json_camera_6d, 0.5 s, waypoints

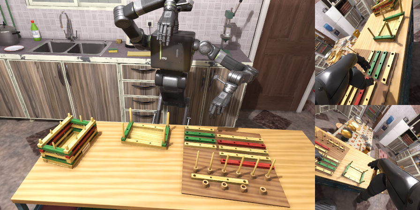R 59 -336 1091, -2 84 54, -26 52 -82, 96, tips 15 -12 123, 21 106 124, 4 106 125, -13 107 122, -28 104 102. L 319 52 1168, -4 86 50, 73 -32 60, 30, tips 15 -25 125, 23 -69 125, 6 -70 125, -10 -40 66, -21 -39 59. Base. Camera 806, 2 -84 -54
{"right": {"position": [0.059, -0.336, 1.091], "rotation": [0.966, 0.152, -0.208, -0.257, 0.519, -0.815], "gripper": 0.096, "thumb": [0.015, -0.012, 0.123], "index": [0.021, 0.106, 0.124], "middle": [0.004, 0.106, 0.125], "ring": [-0.013, 0.107, 0.122], "little": [-0.028, 0.104, 0.102]}, "left": {"position": [0.319, 0.052, 1.168], "rotation": [-0.680, -0.395, 0.618, 0.732, -0.317, 0.603], "gripper": 0.030, "thumb": [0.015, -0.025, 0.125], "index": [0.023, -0.069, 0.125], "middle": [0.006, -0.070, 0.125], "ring": [-0.010, -0.040, 0.066], "little": [-0.021, -0.039, 0.059]}, "base": [0.000, 0.000, 0.000]}

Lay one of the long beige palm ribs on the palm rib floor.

{"right": {"position": [0.058, -0.336, 1.092], "rotation": [0.966, 0.151, -0.209, -0.257, 0.519, -0.815], "gripper": 0.096, "thumb": [0.015, -0.012, 0.123], "index": [0.021, 0.106, 0.124], "middle": [0.004, 0.106, 0.125], "ring": [-0.013, 0.107, 0.122], "little": [-0.028, 0.104, 0.102]}, "left": {"position": [0.442, 0.144, 1.166], "rotation": [-0.979, -0.122, 0.161, 0.199, -0.449, 0.871], "gripper": 0.030, "thumb": [0.015, -0.024, 0.125], "index": [0.023, -0.069, 0.125], "middle": [0.006, -0.069, 0.125], "ring": [-0.010, -0.040, 0.066], "little": [-0.021, -0.039, 0.060]}, "base": [0.000, 0.000, 0.000]}
